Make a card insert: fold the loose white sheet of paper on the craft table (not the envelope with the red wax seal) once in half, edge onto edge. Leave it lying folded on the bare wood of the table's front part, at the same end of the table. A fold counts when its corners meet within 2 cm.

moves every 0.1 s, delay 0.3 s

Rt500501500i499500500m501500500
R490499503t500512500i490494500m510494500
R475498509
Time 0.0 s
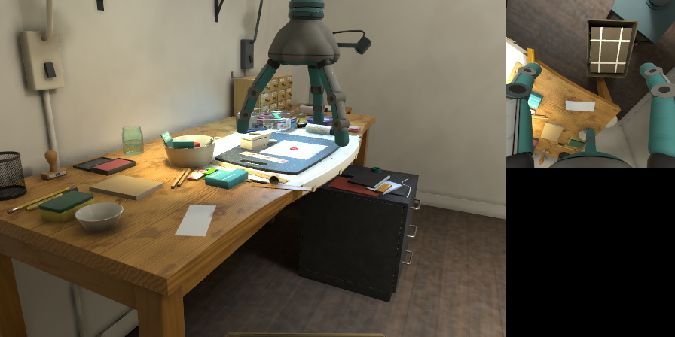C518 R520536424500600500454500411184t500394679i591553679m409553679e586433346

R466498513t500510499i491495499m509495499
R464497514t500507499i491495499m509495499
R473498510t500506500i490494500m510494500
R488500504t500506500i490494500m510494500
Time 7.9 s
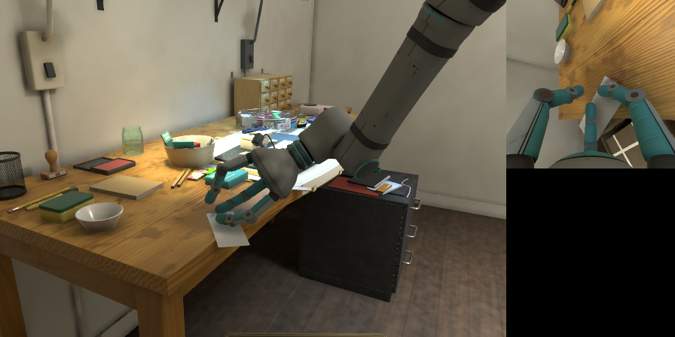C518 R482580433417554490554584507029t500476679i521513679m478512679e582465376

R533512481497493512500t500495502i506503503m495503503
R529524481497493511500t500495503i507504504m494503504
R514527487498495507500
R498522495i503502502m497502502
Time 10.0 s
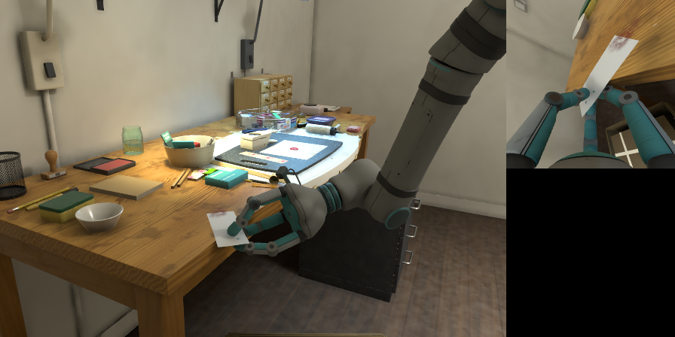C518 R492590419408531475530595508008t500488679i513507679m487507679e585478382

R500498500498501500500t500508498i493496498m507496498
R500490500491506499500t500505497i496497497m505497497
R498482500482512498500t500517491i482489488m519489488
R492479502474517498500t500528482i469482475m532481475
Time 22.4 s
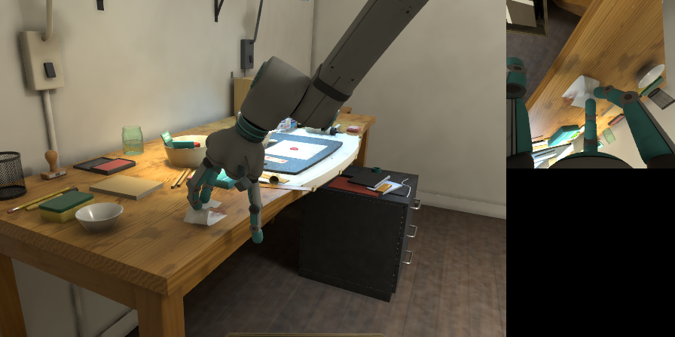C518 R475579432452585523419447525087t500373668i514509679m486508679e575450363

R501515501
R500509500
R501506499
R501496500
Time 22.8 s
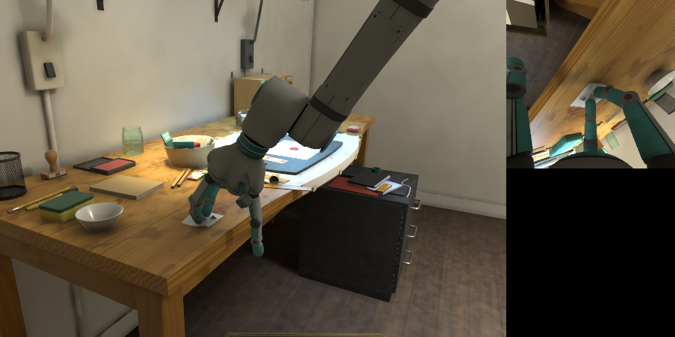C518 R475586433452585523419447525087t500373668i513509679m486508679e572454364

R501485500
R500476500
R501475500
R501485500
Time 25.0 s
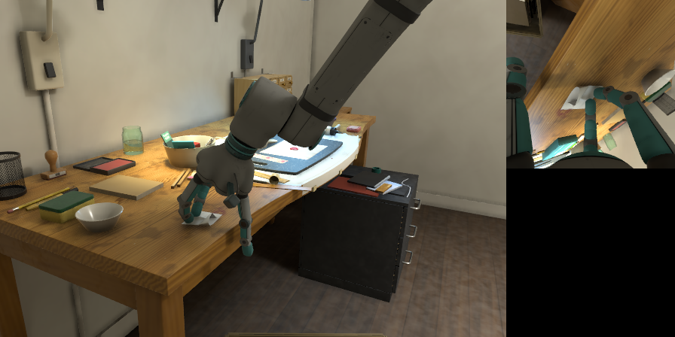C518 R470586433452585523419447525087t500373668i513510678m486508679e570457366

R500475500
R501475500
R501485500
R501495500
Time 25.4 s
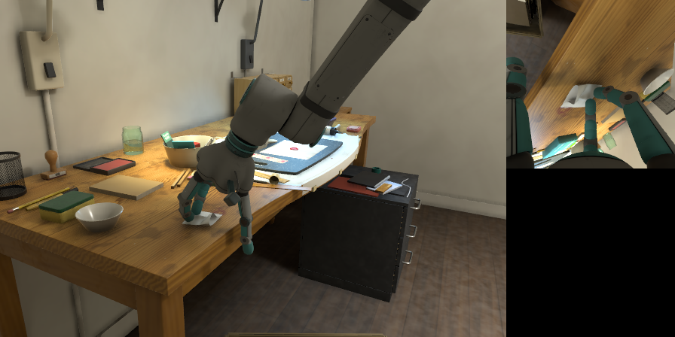C518 R470583433452585523419447525087t500373668i514509679m486508679e571455365

hold
hold
hold
R503487498t500509505i510506502m490506502
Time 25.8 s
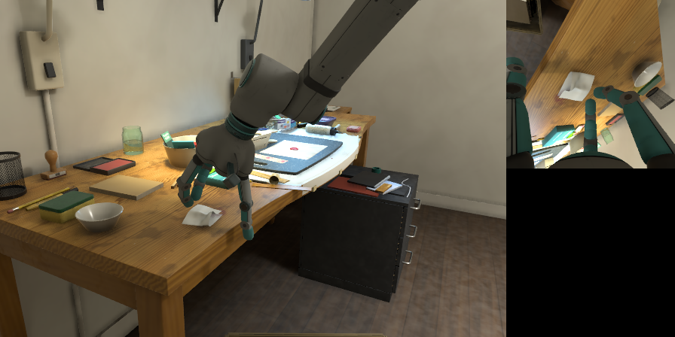C518 R470576433452585523419447525087t500373668i514509679m486508679e573452364

R508475496t500538512i550528500m450529500
R516467492t500535509i551529501m449530501
R525469486i544525497m457525497
R531471483t500510499i521512497
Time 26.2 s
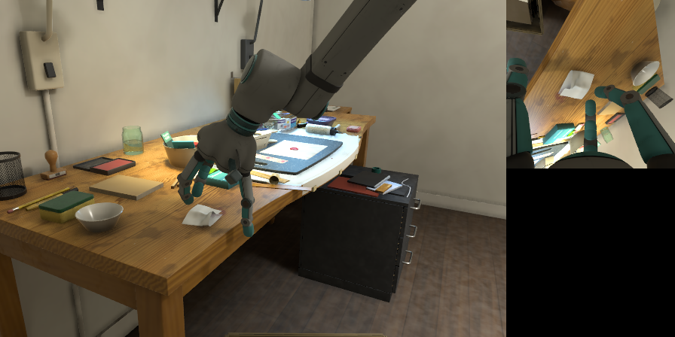C518 R471572432452585523419447525092t500380672i521512681m479512681e574450364

R534478481
R533486481
R529493484
R517498491
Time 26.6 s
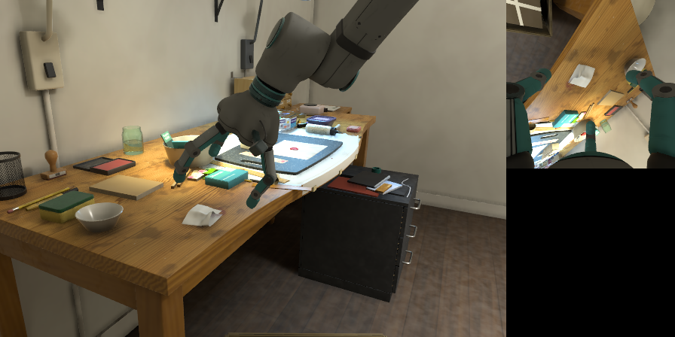C518 R483559426452584524419447525148t500413679i571541680m429541679e584437356

hold
hold
hold
hold
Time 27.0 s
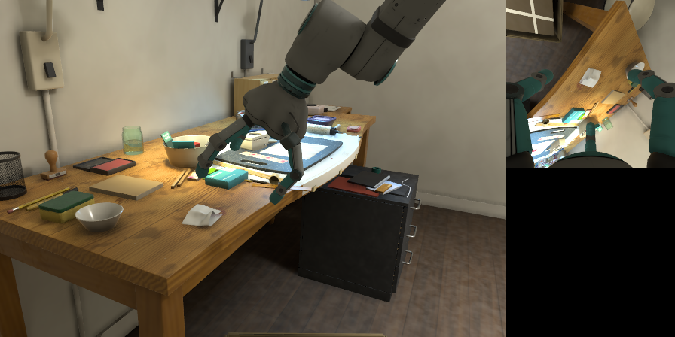C518 R492556421452585523419447525148t500415679i573542679m427542679e591430349

hold
hold
hold
hold
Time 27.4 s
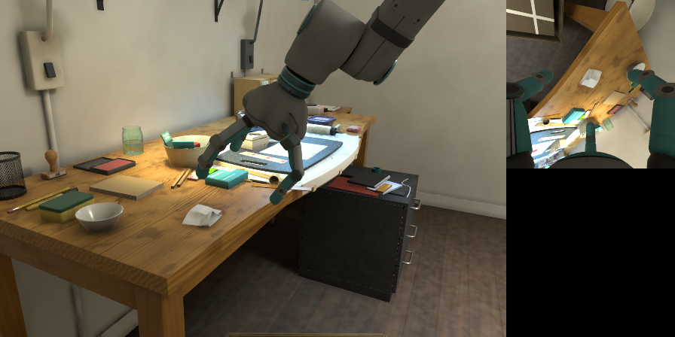C518 R492556421452585523419447525148t500415679i573542679m427542679e591430349

hold
hold
hold
hold
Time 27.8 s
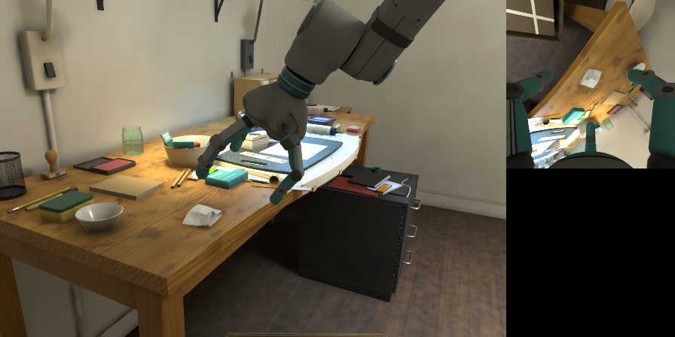C518 R492556421452585523419447525148t500415679i573542679m427542679e591430350

hold
hold
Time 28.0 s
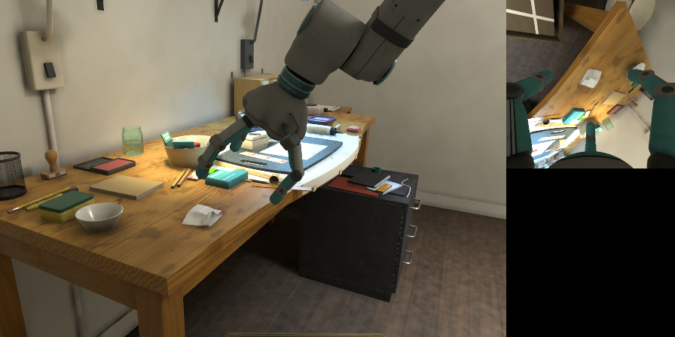C518 R492556421452585523419447525148t500415679i573542679m427542679e591430350

hold
hold
hold
hold
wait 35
done
